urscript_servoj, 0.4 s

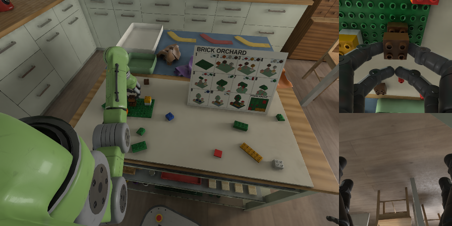R joints 52 -13 39 92 122 137 67, 306 -527 824, 3 -21 -98, 99 12 0, 126, tips 18 -74 147, 18 74 147, -18 74 147, -18 -74 147. L joints 29 4 71 40 50 -131 -50, 547 439 936, 19 6 -98, -33 94 -1, 26, tips 18 21 147, 18 -21 146, -18 -8 142, -18 7 142. Torso joints 674. Base. Head 24 52. Camera 101 31 1513, 56 25 -79, 40 -92 0
servoj([0.9084, -0.2317, 0.6770, 1.6110, 2.1325, 2.3882, 1.1670]) # right
rq_move(0) # right
set_thumb([0.018, -0.074, 0.147]) # right
set_index([0.018, 0.074, 0.147]) # right
set_middle([-0.018, 0.074, 0.147]) # right
set_ring([-0.018, -0.074, 0.147]) # right
servoj([0.4988, 0.0758, 1.2395, 0.7001, 0.8794, -2.2895, -0.8808]) # left
rq_move(201) # left
set_thumb([0.018, 0.021, 0.147]) # left
set_index([0.018, -0.021, 0.146]) # left
set_middle([-0.018, -0.008, 0.142]) # left
set_ring([-0.018, 0.007, 0.142]) # left
set_torso([0.674])
set_base([0.000, 0.000, 0.0000])
set_head([0.4110, 0.9086])

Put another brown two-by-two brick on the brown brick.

servoj([0.5008, 0.0683, 1.2244, 0.7132, 0.8618, -2.2701, -0.8961]) # left
rq_move(232) # left
set_thumb([0.018, 0.011, 0.143]) # left
set_index([0.018, -0.007, 0.141]) # left
set_middle([-0.018, -0.007, 0.142]) # left
set_base([0.000, 0.000, 0.0003])
set_head([0.4129, 0.9086])
